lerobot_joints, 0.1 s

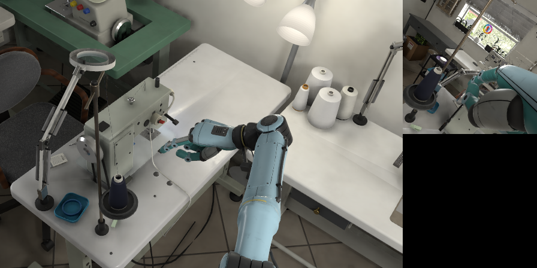R joints 113 8 12 78 59 83 -95, 207 -620 1104, 33 -15 -93, 83 -42 36, 0, tips 39 93 113, 34 131 145, 6 48 76, -12 44 70, -26 44 65. Camera 431 261 2154, -19 -67 -72, -98 15 11
{"j1.pos": 112.6, "j2.pos": 8.4, "j3.pos": 12.2, "j4.pos": 77.8, "j5.pos": 58.8, "j6.pos": 82.6, "j7.pos": -94.9, "grip.pos": 0, "thumb_x.pos": 39.4, "thumb_y.pos": 93.1, "thumb_z.pos": 112.5, "index_x.pos": 34.3, "index_y.pos": 131.0, "index_z.pos": 144.6, "middle_x.pos": 6.2, "middle_y.pos": 48.2, "middle_z.pos": 76.3, "ring_x.pos": -11.8, "ring_y.pos": 44.4, "ring_z.pos": 70.0, "little_x.pos": -25.9, "little_y.pos": 44.4, "little_z.pos": 65.1}

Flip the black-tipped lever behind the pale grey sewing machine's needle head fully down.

{"j1.pos": 113.3, "j2.pos": 13.3, "j3.pos": 13.2, "j4.pos": 74.8, "j5.pos": 61.9, "j6.pos": 77.3, "j7.pos": -96.1, "grip.pos": 0, "thumb_x.pos": 38.8, "thumb_y.pos": 93.7, "thumb_z.pos": 112.5, "index_x.pos": 34.5, "index_y.pos": 131.1, "index_z.pos": 144.4, "middle_x.pos": 6.3, "middle_y.pos": 47.7, "middle_z.pos": 76.8, "ring_x.pos": -11.9, "ring_y.pos": 44.6, "ring_z.pos": 69.5, "little_x.pos": -25.6, "little_y.pos": 44.2, "little_z.pos": 65.6}
